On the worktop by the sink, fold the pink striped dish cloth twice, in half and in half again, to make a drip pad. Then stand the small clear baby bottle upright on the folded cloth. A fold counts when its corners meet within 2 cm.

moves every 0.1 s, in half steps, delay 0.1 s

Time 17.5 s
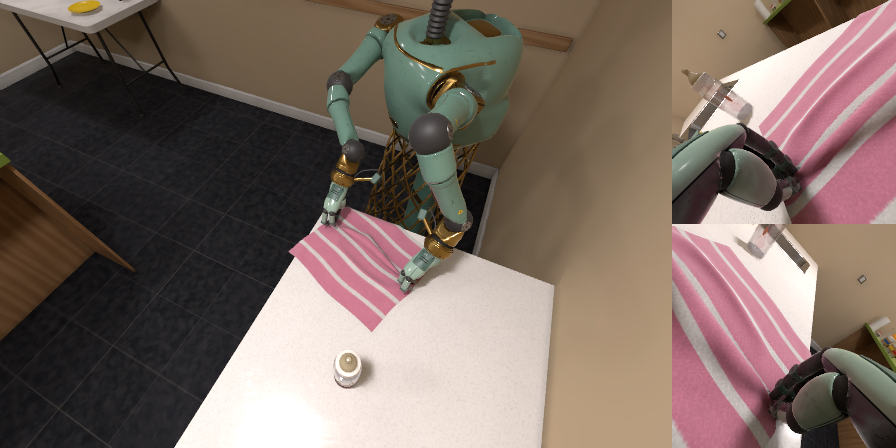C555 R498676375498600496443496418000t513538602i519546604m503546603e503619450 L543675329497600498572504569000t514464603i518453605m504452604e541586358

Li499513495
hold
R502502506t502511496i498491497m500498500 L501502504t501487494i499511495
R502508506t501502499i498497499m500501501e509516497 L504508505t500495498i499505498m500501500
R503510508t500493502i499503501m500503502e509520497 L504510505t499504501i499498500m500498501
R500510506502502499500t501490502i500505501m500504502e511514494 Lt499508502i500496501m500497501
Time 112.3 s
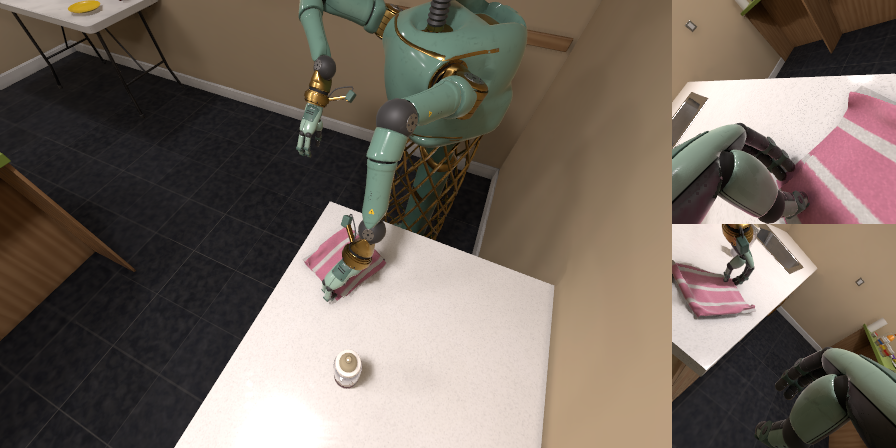C555 R484645415500600500449500414036t513515604i518564605m503564605e486578485 L500675325506600507574491567022t513478604i518444605m503444605e528586367

Lt502481494i500512496m500506498
Lt501486495i500510497m500505499
Lm500504500
Lt500495498i499504499
L504502507t500498500i499502500m500501501
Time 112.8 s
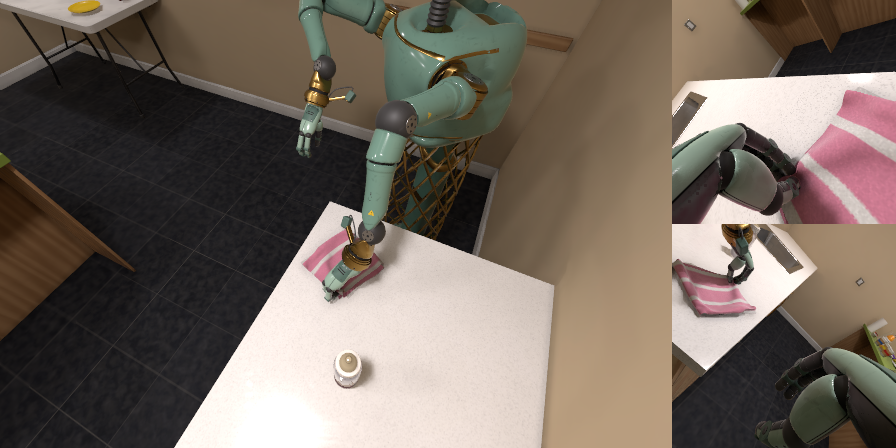C555 R484645415500600500449500414036t513515604i518564605m503564605e486578486 L500675325506600507574491567000t514464601i518452603m503450603e528586367

Lt500501501i500501501m500500501
Lt500502502i500500501m500499501
L504504505t500498500i500503500m500501500
L504506505t500499500i500502500m500501500
Lt500494498i500505499m500503500
L504504505t501488495i500509497m500505499
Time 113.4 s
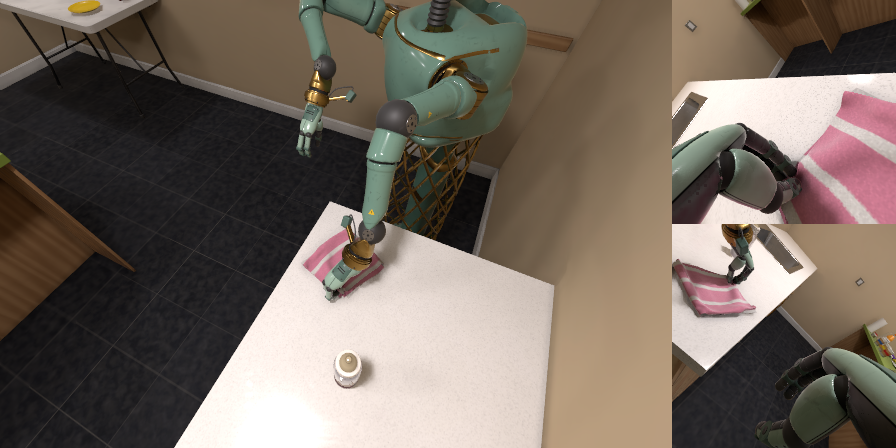C555 R484645415500600500449500414036t513515604i518564605m503564605e486578485 L500675325506600507574491567000t514465602i517453604m503451604e528586367

Lt501487494i499509496
Lt501486494i499510496m500504498
hold
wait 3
L504492505m501503499
L506482506
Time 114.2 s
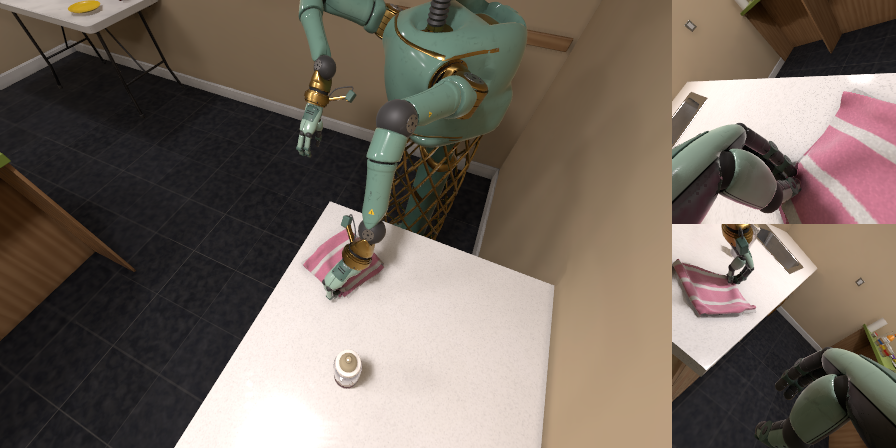C555 R484645415500600500449500414036t513515604i518564605m503564605e486578485 L500675325506600507574491567000t513465602i517454604m503455603e528586367

L507476508
L510474511
L513474514
L512476515
hold
